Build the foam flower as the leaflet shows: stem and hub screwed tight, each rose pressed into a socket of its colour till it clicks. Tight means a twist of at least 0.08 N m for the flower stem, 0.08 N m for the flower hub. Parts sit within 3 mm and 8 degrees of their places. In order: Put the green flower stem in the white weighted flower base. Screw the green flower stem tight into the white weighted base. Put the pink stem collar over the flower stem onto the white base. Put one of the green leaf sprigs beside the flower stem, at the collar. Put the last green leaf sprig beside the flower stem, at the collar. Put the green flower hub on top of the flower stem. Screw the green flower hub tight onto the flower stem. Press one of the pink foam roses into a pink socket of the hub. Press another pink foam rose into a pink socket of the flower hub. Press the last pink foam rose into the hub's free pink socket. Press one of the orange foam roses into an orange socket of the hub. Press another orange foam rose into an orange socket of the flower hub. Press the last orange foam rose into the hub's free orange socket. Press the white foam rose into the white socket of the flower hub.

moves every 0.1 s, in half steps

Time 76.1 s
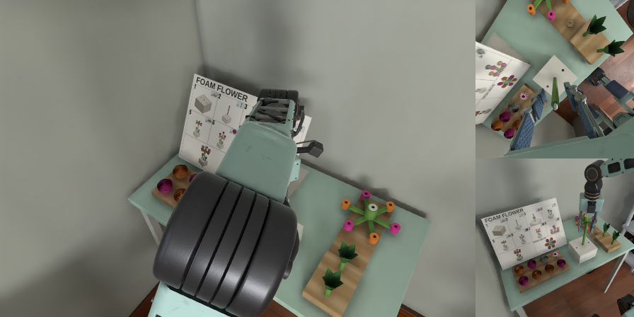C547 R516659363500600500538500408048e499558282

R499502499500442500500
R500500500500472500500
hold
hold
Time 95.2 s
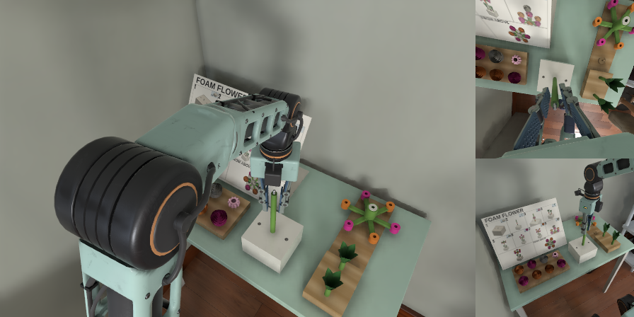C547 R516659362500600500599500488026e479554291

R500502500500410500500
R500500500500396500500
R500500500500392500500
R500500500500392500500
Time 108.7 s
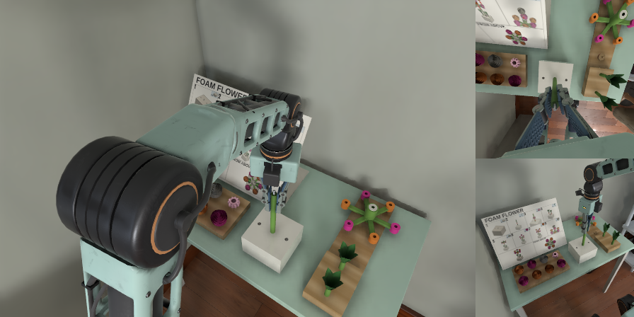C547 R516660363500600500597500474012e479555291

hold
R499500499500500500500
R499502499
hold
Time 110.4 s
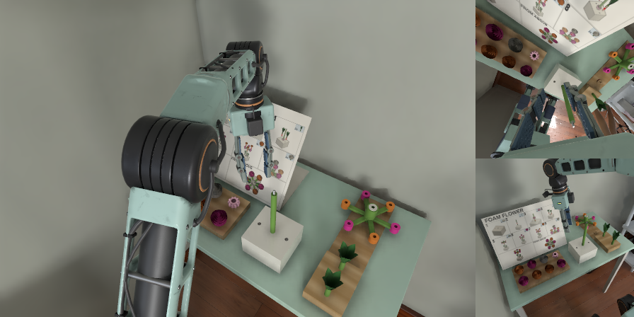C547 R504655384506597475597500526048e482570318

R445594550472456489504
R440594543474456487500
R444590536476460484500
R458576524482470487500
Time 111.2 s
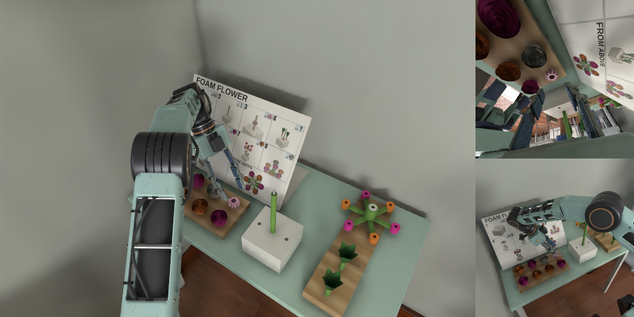C547 R489685395534584458577501564052e468597342

hold
hold
hold
hold
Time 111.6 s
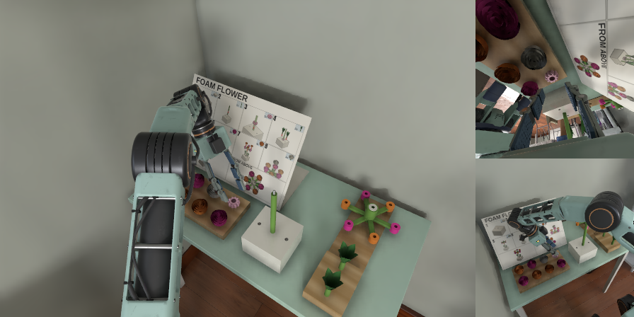C547 R489687395533585459577500563052e468597342

R500518500500500500503
R499536499500500500496
R500544497
R500538497
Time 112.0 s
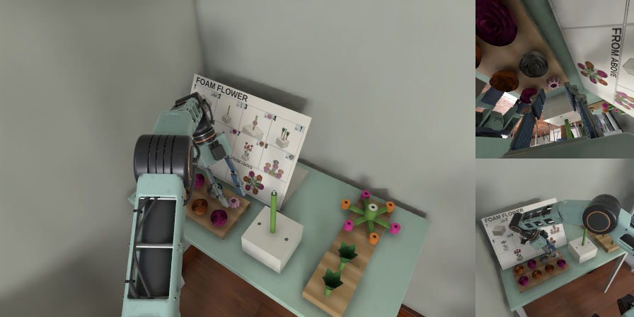C547 R489694395533585458577500563048e468599343

R500530500
R500520500500500500460
R500508500501500501460
R500502500501500501460
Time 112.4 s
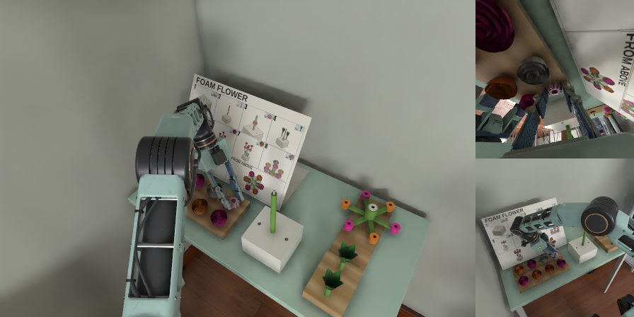C547 R489697395533585459577501563036e468601344

R500500500500500500490
R500498500500500500490
R500476500500500500490
R503448497500500500490e506474487
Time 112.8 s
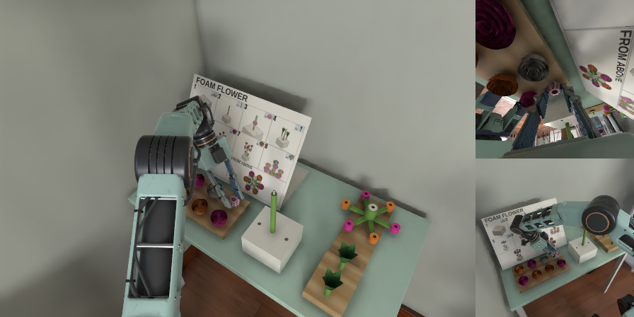C547 R489696395533585459577501563034e468600344

R511418491500496500490e510452474
R522398482500494500500e509436463
R528388471500494500500e510428453
R533388463499494499500e512428447
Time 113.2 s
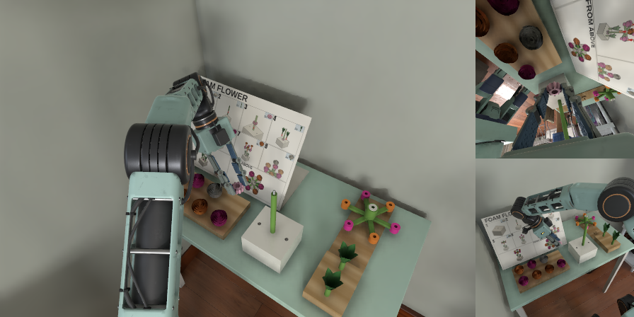C547 R493672390535585461574500567034e470587336

R538390457499494499500
R544390451497494500500
R545394443497492500500
R546398439499492499500
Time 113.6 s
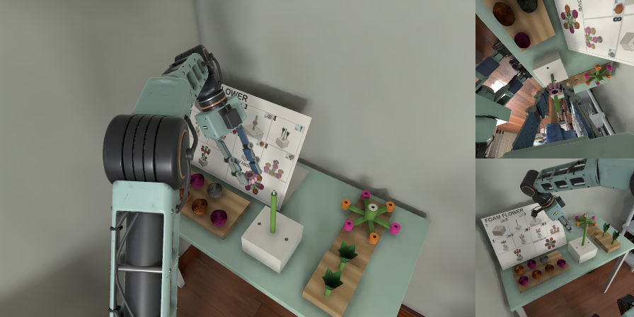C547 R503649379537585463570500571034e473571321

R548408433499492499500
R552422432499492499500
R547460438497492500500
R537498452497494500500
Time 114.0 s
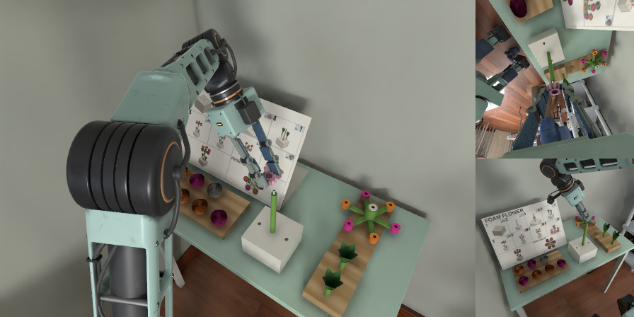C547 R513636365540585465566500575034e473560305

R521522476
R508526491
R500526500
R499522501
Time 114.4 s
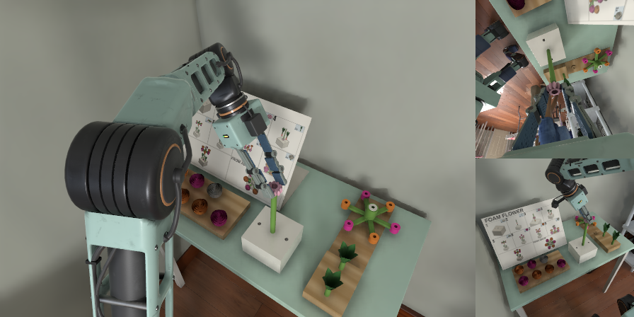C547 R515641363540585465565501576034e474559304

R500514503
hold
hold
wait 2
R501500499
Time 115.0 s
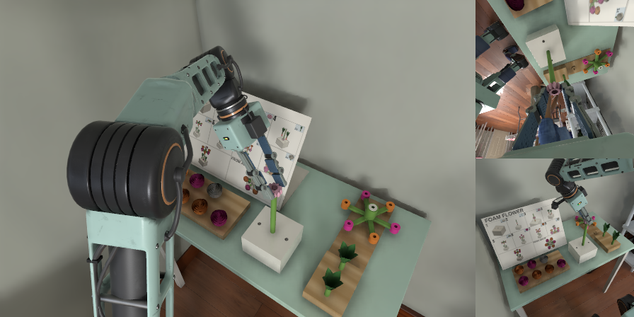C547 R515642363540585465565500576034e474559304

R501502499
R501504499
R500508500
R500512500
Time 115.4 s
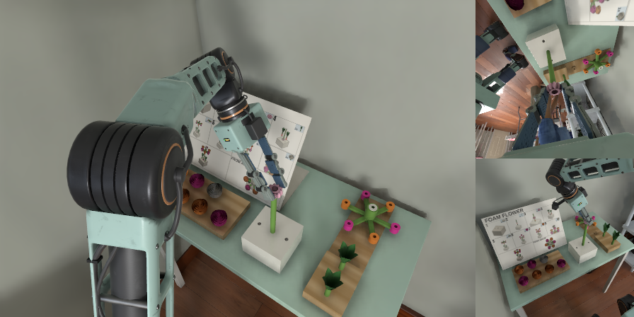C547 R515643363540585465565500576034e474559304

R500512500
R500500500
hold
hold
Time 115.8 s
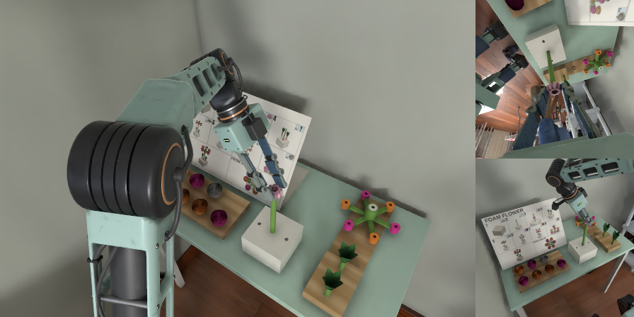C547 R515643363540585465565500576034e474559304

hold
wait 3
R499498501
R500500503
R501506501
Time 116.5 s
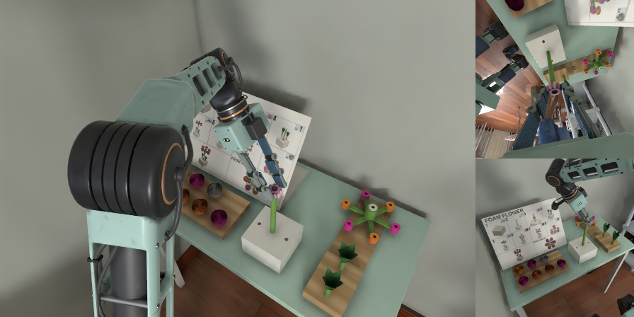C547 R515643363540585465565500576034e474560304

R500510500
R500512500
R500512500
R500510500
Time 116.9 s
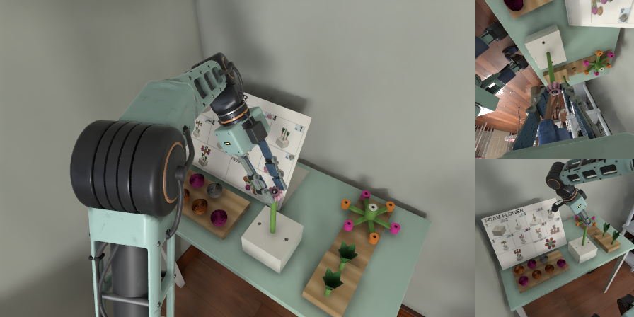C547 R515646363540585465565501576034e474560305

R500506500
hold
hold
R500504500
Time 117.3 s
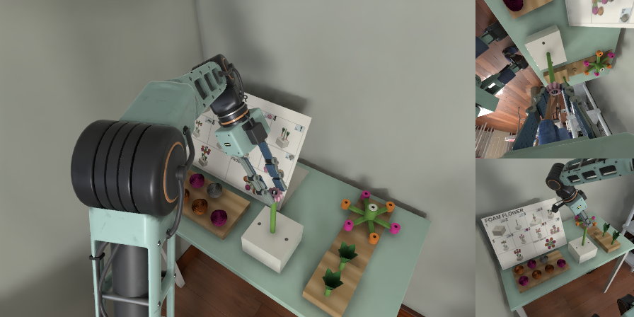C547 R515647363540585465565500576034e474560305

R500524500
R500548500
R500566500
R500572500
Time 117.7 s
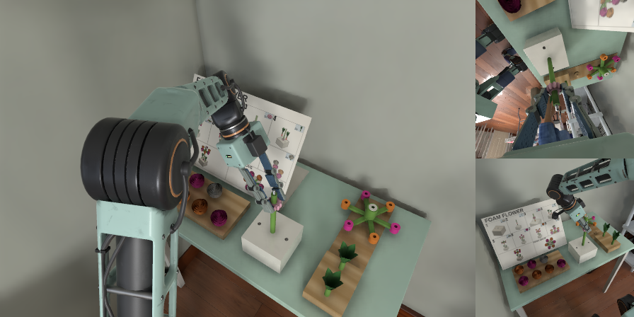C547 R515658363540584464566501575034e475562308

R500576500
R500576500503498500500
R500576500
R500574500
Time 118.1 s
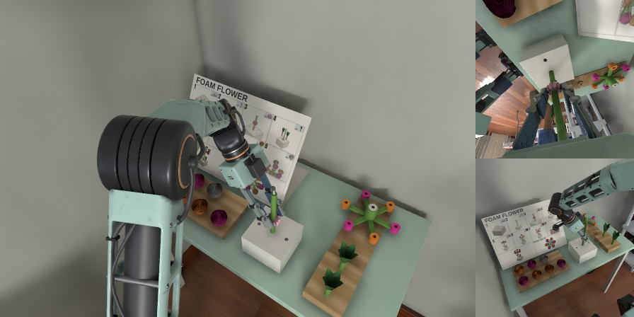C547 R515674363541585465565500576034e476566314

R499562501
R500550500
R500532500
R500520500500500500516
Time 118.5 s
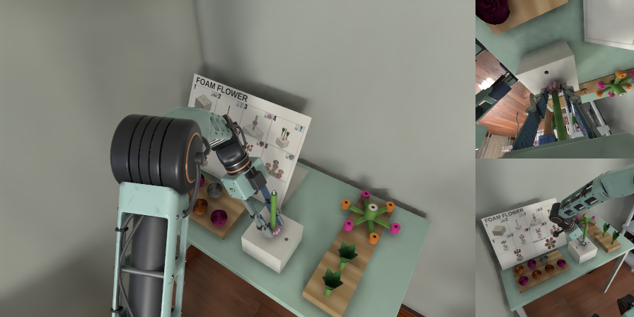C547 R515684363540585465565500576034e476570319

R499510501
hold
hold
hold
hold
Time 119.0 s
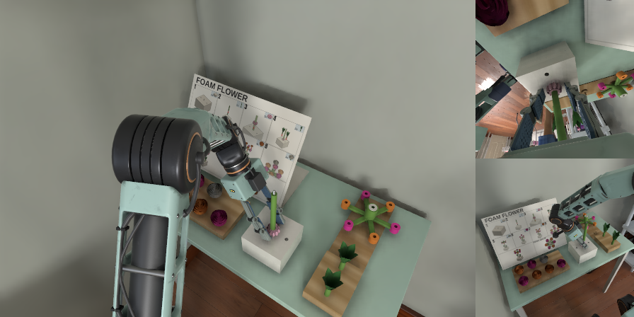C547 R515685363540585465565500576050e476570320

R492480509
R483458517
R472434526501500501500
R471416530501500501503e496484480
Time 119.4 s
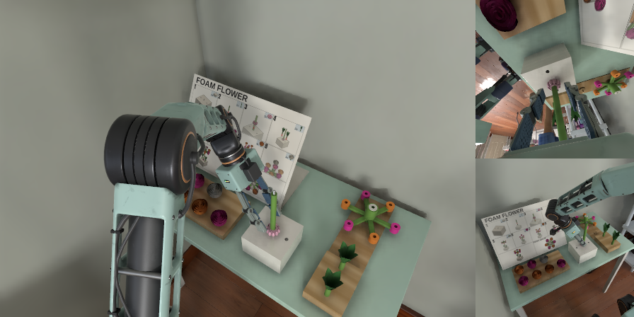C547 R512676366540585466565500576050e475568318

R476398527502500504500
R487388518503500505492
R497384500506502508500
R510388482508502509486
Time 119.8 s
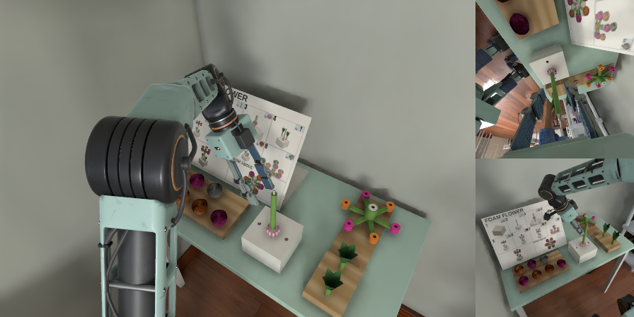C547 R508653370537588469565500576044e474563310

R534406461509500511500
R559434445508500512495
R580482443508500509500
R588530452
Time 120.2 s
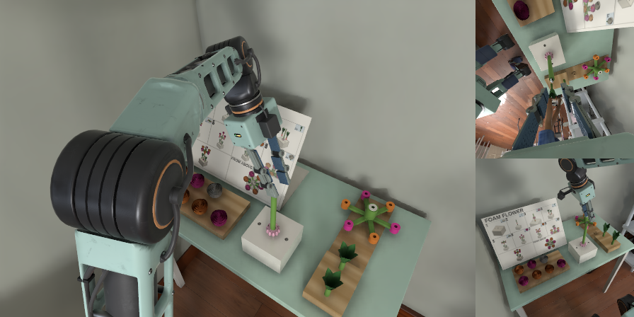C547 R520639360529592475565500576033e476556295

R584566465
R581588475497500497497
R571596480494500495500
R561598485495500493500
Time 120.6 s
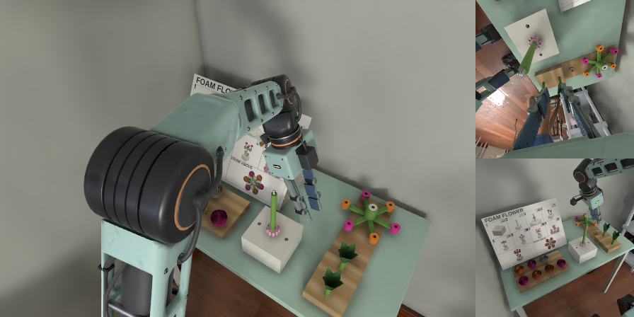C547 R535654354530592474565500576030e482558299

R558596479497500495500
R555592474498500496500
R544576475
R530562475
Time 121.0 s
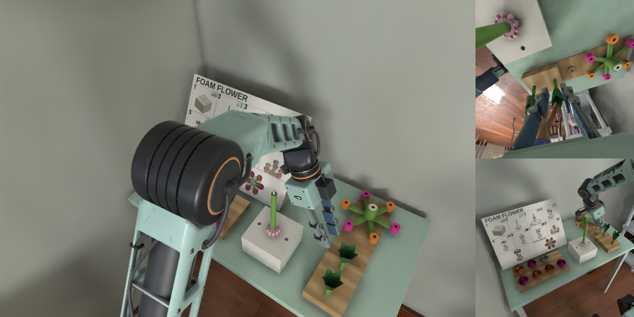C547 R548676349532590471565501576030e488564306

R520546480
R512534487
R505518494e510504501
Re507502498
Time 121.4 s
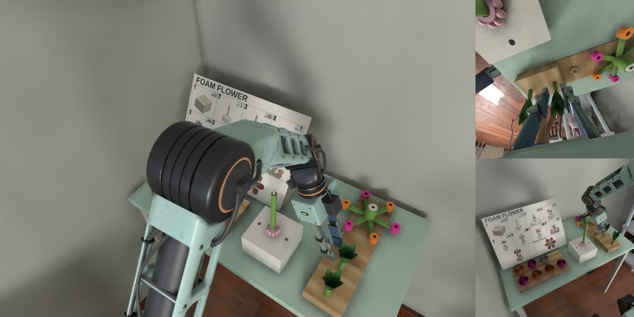C547 R552683345533590471565500576030e491566308

hold
R499498501
hold
hold
hold
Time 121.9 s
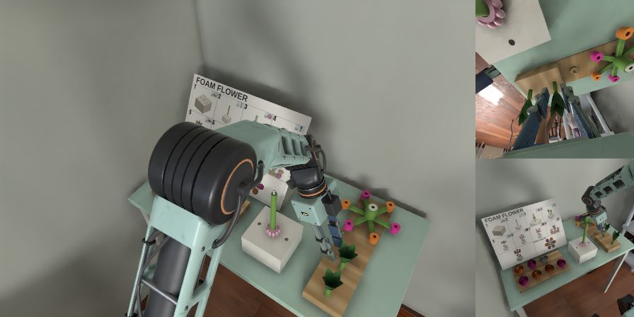C547 R552683345533590472565500576030e491566308

R505516494500500500497
R511532488500500500504
R515542486
R513540488
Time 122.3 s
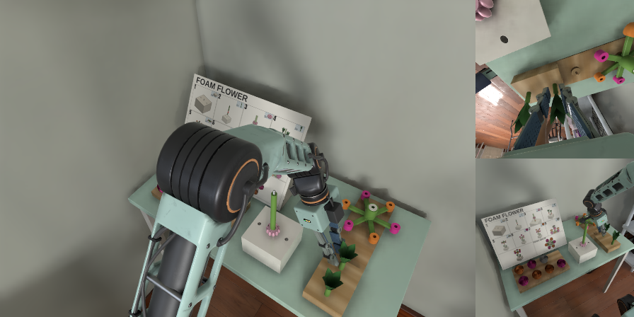C547 R554689344533590472565500576024e493568310

R512530489
R508520491500500500476
hold
R501502499
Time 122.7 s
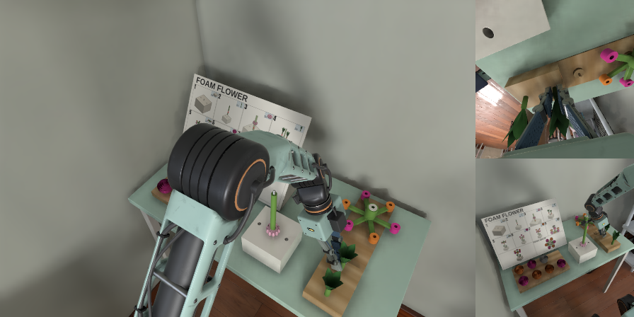C547 R555694342533590471565500576012e495570311

hold
R500496500
R500478500
R499458501
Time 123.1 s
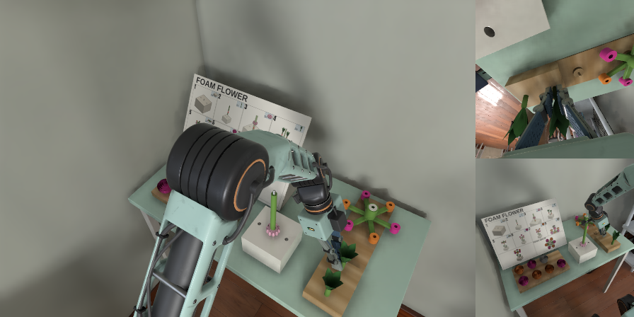C547 R555692342533590472565500576011e494569311

R496440510
R493434523499498499500
R482444559
R473456594500496500500
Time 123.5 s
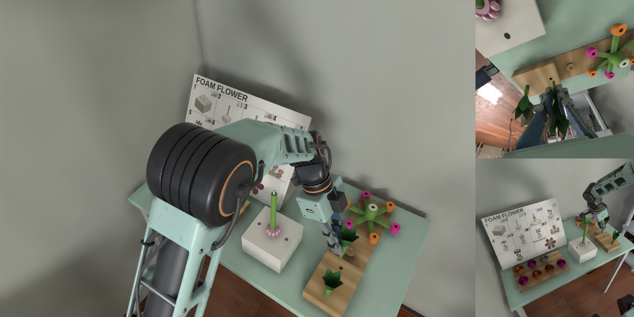C547 R553679348534590472564500576011e491566308

R457470609499494501500
R440478604500494500500e489526543
R421480593e480520535
R408478577501496499500e469512529
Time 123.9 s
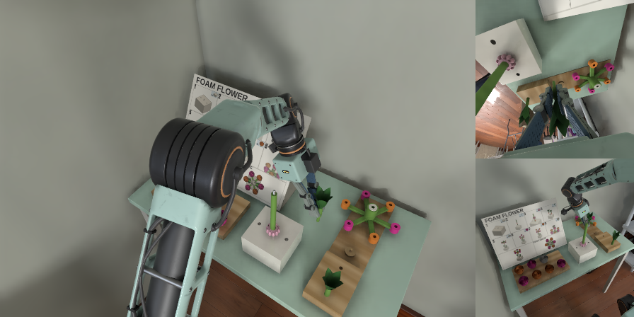C547 R541673370534590473562500579011e488571316

R396476555500494500500
R385474534
R383482506500498500500
R391494481500498500500
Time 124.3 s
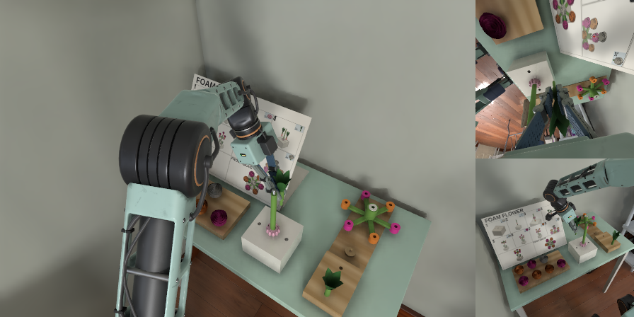C547 R517668378536590474559500581011e478569318

R421516462
R455534455
R485538468
R496528489500500503500
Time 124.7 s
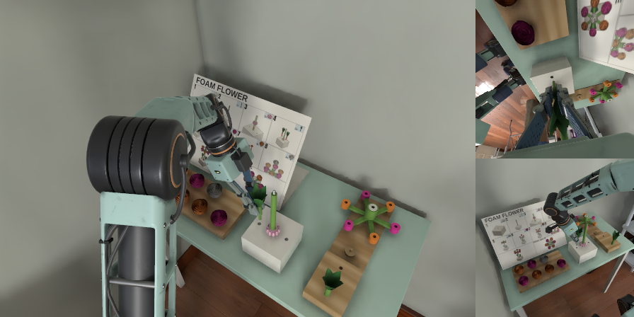C547 R505674370536590475559499581011e473565313

R500516500
hold
hold
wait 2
R499502499
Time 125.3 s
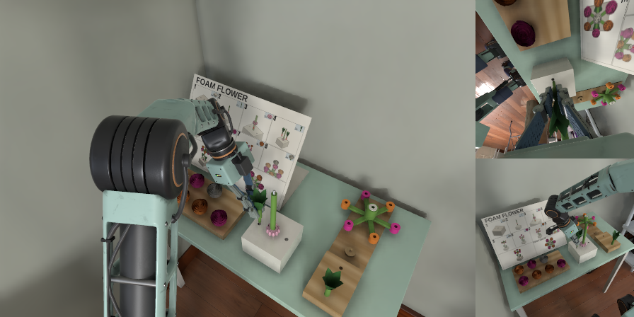C547 R505676370535590475558500581011e474566314

R497506500
R497508500
R499510501
R500512500
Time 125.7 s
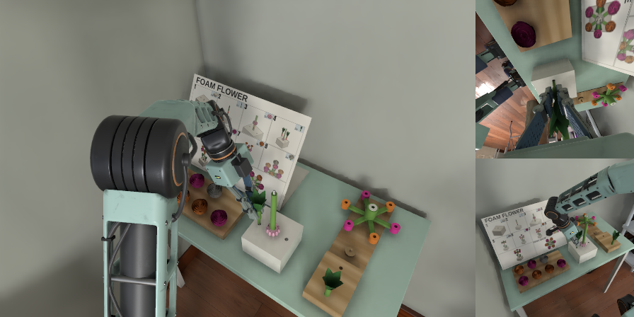C547 R505677370535590475558500581011e473566315

R500512500
R500512500
R500510500
R500510500
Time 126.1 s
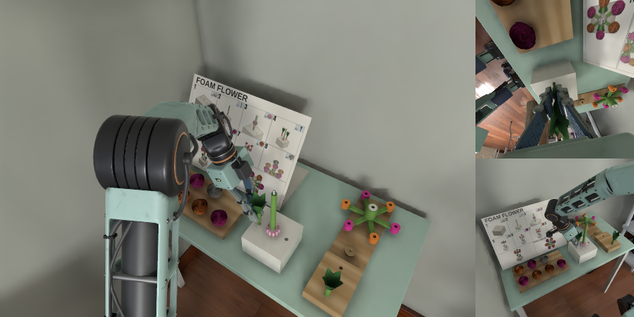C547 R505680370535590475558500581011e474567316

R500512500
R500512500
R500510500
R500510500
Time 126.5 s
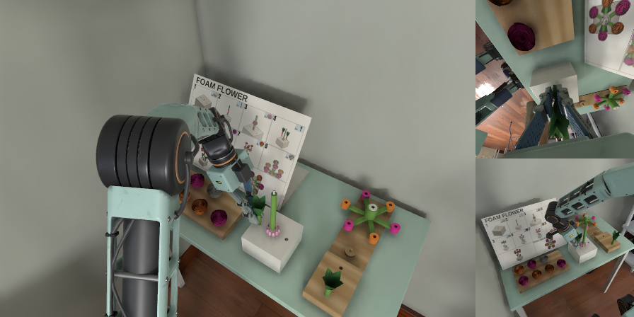C547 R505682370535590475558500581011e474568317

R501512501
R500512500
R500512500
R500510500
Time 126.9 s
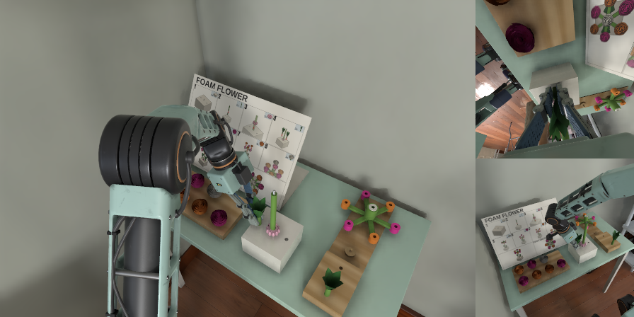C547 R505684370536590475559500581011e474569318

R500500500
hold
hold
hold
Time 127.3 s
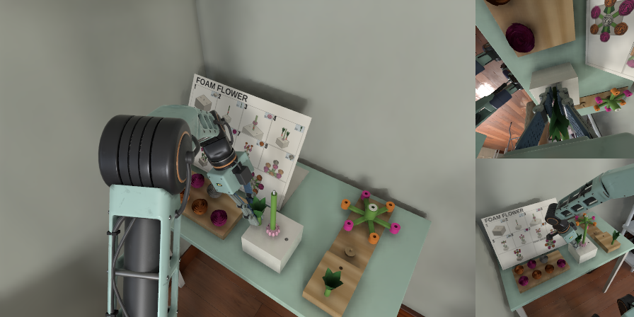C547 R505684370535590475558500581011e474569318

hold
hold
R500500500500500500515
R500500500500500500514
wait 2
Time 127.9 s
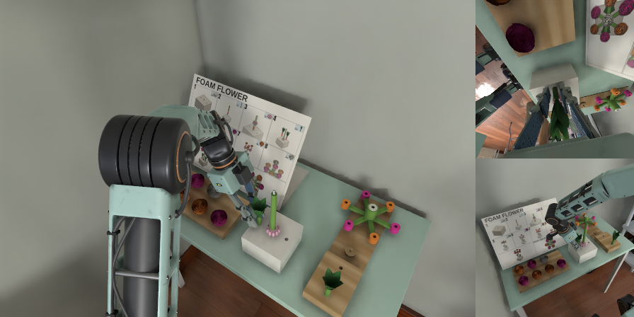C547 R505684370535590475558500581026e474569318

hold
R496488504
R486468509
R474440517
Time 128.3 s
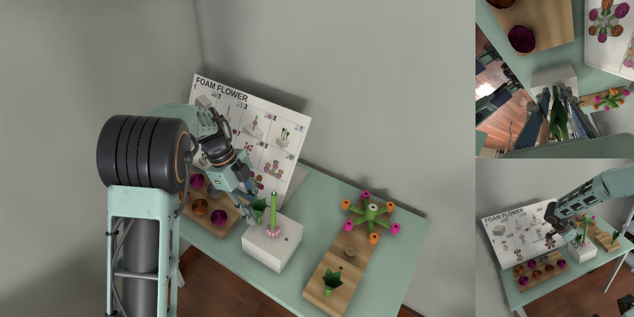C547 R504682371535590475558500581026e473568317

R466418523500498500500
R468402530499492501500
R475394534500486503504
R509402532503470505500
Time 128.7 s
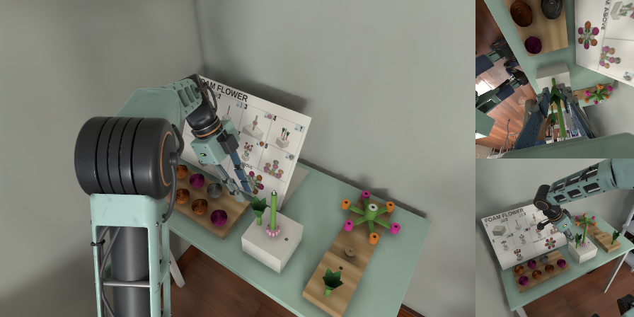C547 R497661377536591477554500584027e470564312

R553412528505448510500
R588436509504432511500
R606462489502424510500
R607484469501420508500
